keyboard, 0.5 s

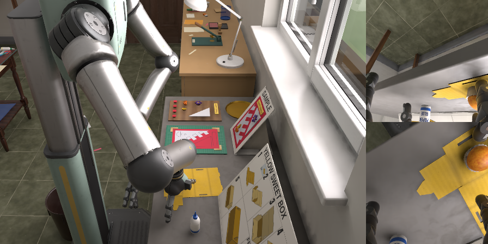R -27 924 803, 4 100 8, 41 -9 91, 126, tips 0 -76 145, 23 103 129, 0 74 146, -23 103 129. L -127 941 857, 34 84 -41, 70 6 71, 126, tips 0 77 145, 23 -103 129, 0 -74 147, -23 -103 129. Base. Camera 963, 0 58 81, 100 1 0

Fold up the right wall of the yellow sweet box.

R> d8 f3 w6 x8 thumb 0 7 0 index 0 0 -1 middle 0 -7 0 ring 0 0 -1 L> thumb 0 -2 0
